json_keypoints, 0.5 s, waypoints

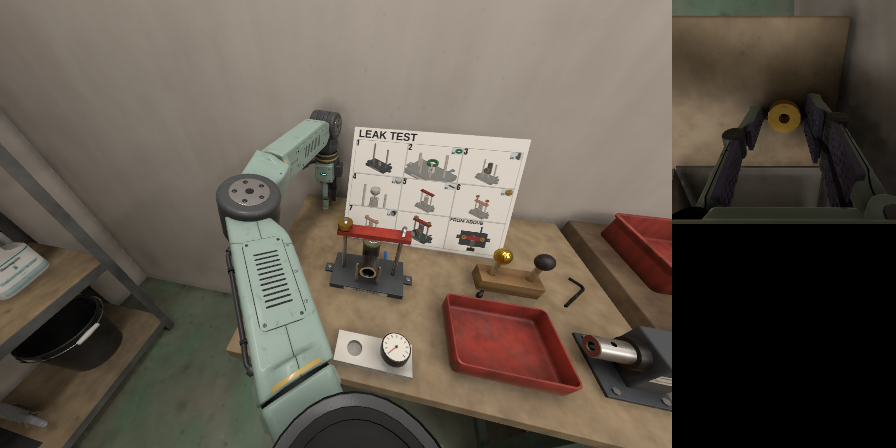R 866 171 22, 0 0 -100, 100 -1 0, 43. Base. Head 11 41. Camera 238 17 483, 74 15 -66, 20 -98 0
{"arm": {"points": [865.7, 171.3, 141.8, 833.9, 171.5, 21.8, 897.2, 170.6, 21.8]}, "base": [0.0, 0.0, 0.000], "head": [0.200, 0.721]}

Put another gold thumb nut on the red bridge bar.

{"arm": {"points": [865.7, 171.3, 141.9, 855.6, 171.2, 21.9, 875.6, 170.9, 21.9]}, "base": [0.0, -0.1, 0.000]}
